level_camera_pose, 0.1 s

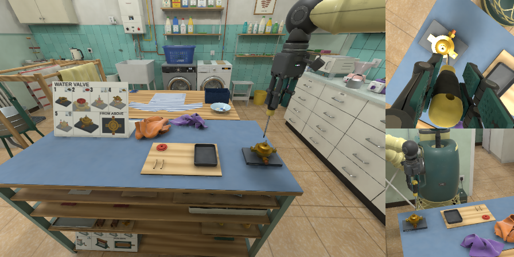R 294 190 470, -1 100 -2, -96 -1 -28, 31. Camera 474, 0 55 84, 100 0 0
R574548368499600498404499472031

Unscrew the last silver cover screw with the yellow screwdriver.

R576548367500600498401501515000
